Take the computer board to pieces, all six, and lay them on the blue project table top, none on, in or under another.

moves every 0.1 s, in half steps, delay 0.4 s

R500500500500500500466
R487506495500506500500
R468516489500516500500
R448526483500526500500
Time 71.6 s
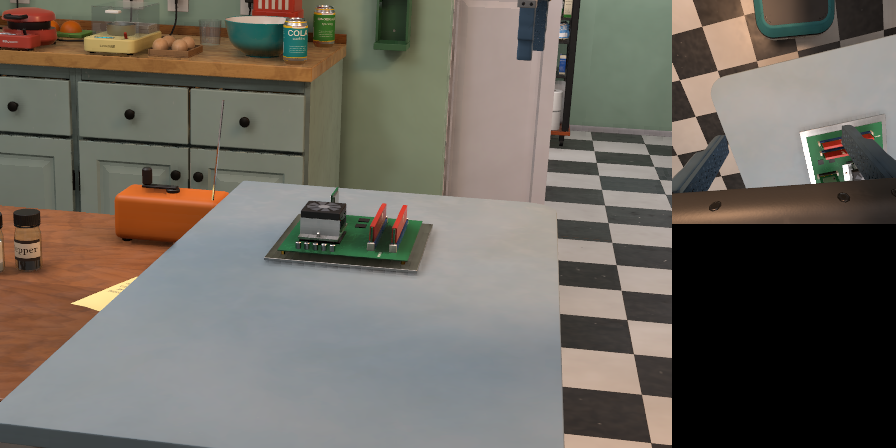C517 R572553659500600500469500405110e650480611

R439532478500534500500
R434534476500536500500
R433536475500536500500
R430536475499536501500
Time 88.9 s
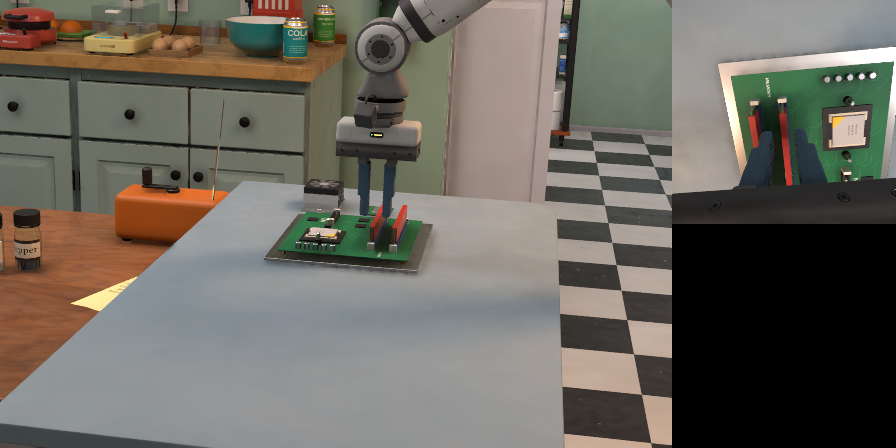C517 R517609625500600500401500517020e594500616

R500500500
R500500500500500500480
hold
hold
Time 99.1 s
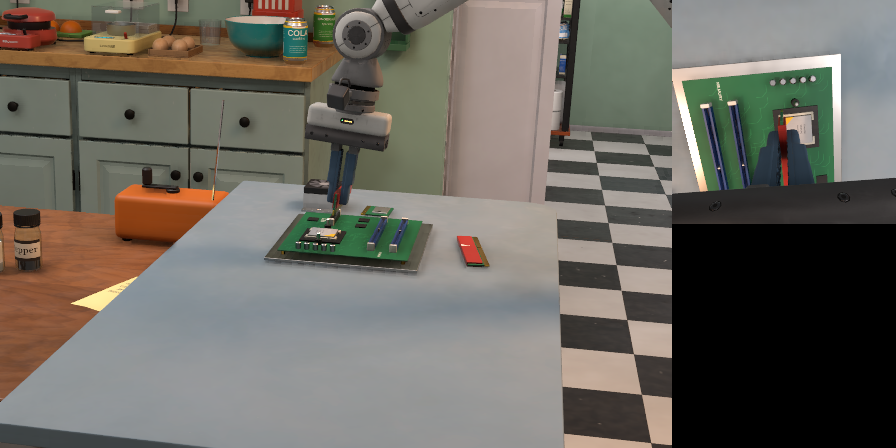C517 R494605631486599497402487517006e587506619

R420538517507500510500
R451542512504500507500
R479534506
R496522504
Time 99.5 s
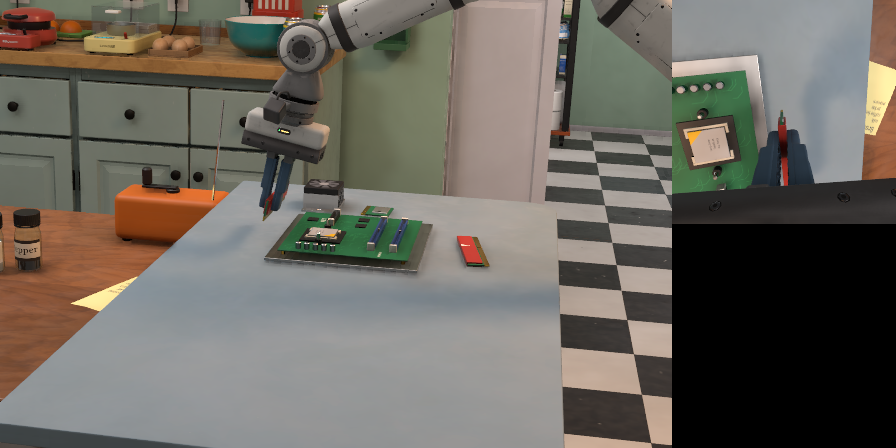C517 R474609635478598503404478517006e573522620

R501510501501500501500
hold
hold
R500500500
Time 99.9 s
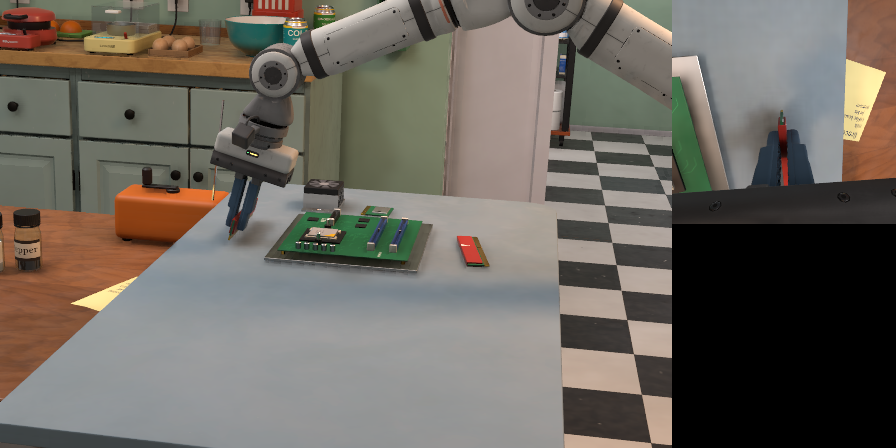C517 R467617637475597505405475516006e568530621

R500500500500500500524
hold
hold
hold
hold
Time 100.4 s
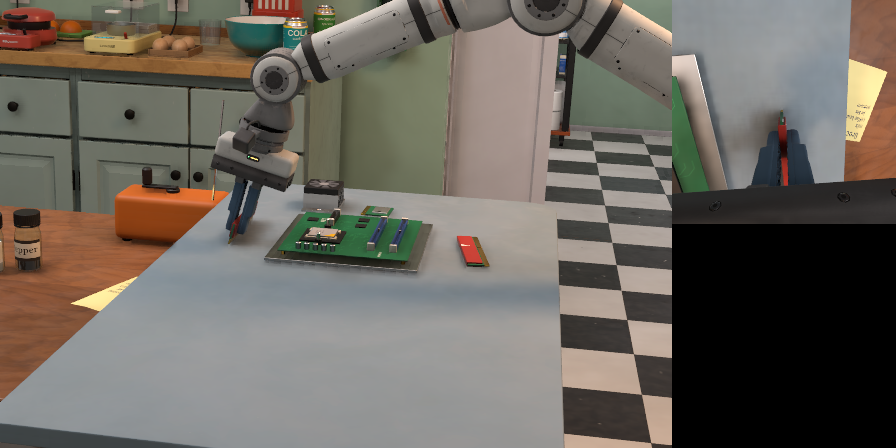C517 R467617636475597505405474516006e568530621

hold
R503500500
R510500499
R520498498
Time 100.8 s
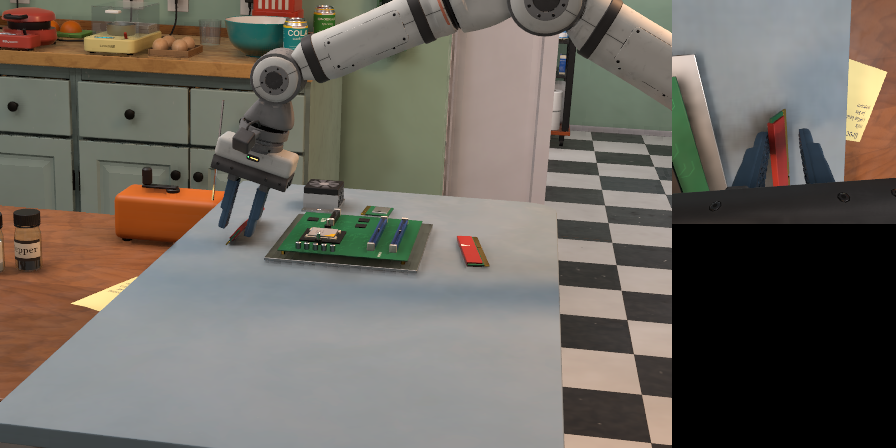C517 R467617636475597505405474516030e568530621

R523486495
R524474494499500499522
R533466494493500496500
R544466495486498491500
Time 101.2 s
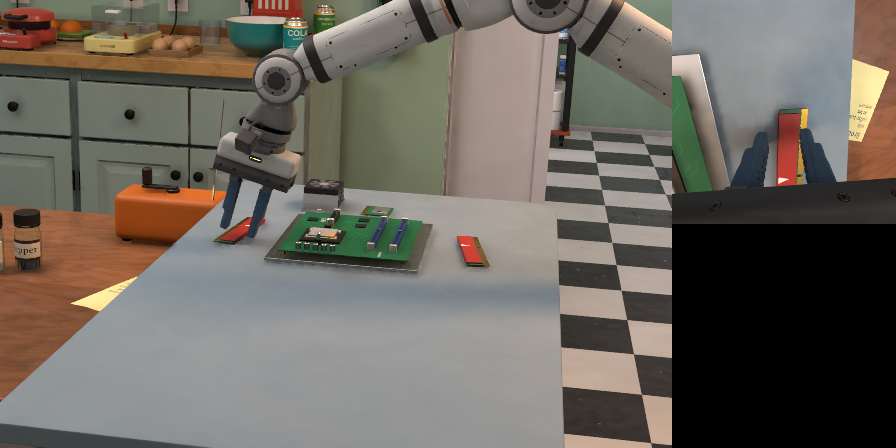C517 R470617636475597505405474516030e570527621

R555472492478498485500
R564484487474496481500
R576494484474496481500
R581498485475498482500
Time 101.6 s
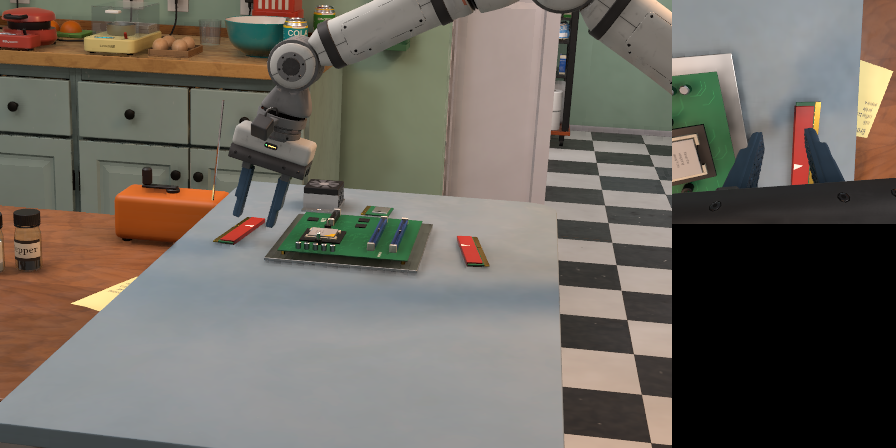C517 R478610635479598498404480517051e575520621

R568500488479498487500
R547502492485498490500
R524502497
hold
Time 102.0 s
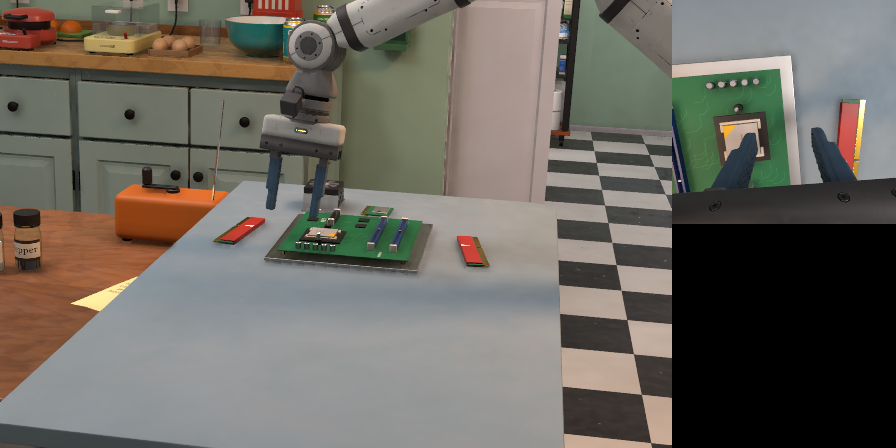C517 R494608632492598480402496518052e580514625

hold
R500500500
R501502499
R501514499
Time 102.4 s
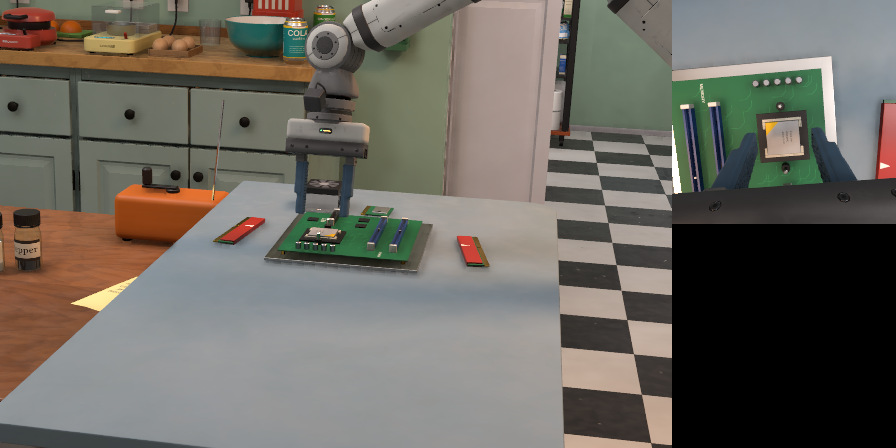C517 R498609632496597475401500517052e582512626

R501528499
R500534500
R500528500
R503516500
hold
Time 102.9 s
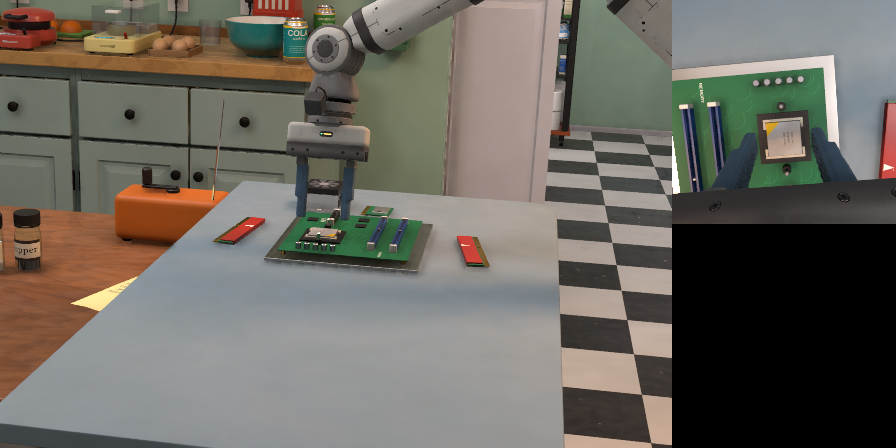C517 R498613631496597475401500517052e581514626

R500500500
R500500500500500500460
R500500500500500500460
R500500500500500500460
